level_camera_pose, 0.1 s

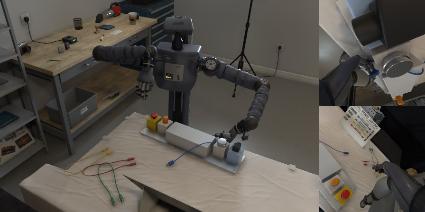R -62 799 1348, 0 100 0, -27 0 -96, 96, tips 15 -12 123, 21 106 124, 4 106 125, -13 107 122, -28 104 102. L 308 1024 1234, -95 13 29, -14 -99 -2, 6, tips 14 -45 123, 24 -66 125, 5 -66 125, -10 -43 56, -22 -42 51. Base. Camera 1081, 0 55 83, 100 0 0
R484700587500600500473500404096t500500500i500500500m500500500r500500500l500500500 L577756558405513529486401498006t500500500i500500500m500500500r500500500l500500500 B500500500

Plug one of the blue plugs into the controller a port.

L576756558405513528486401498000t505469483i498516495m500517492
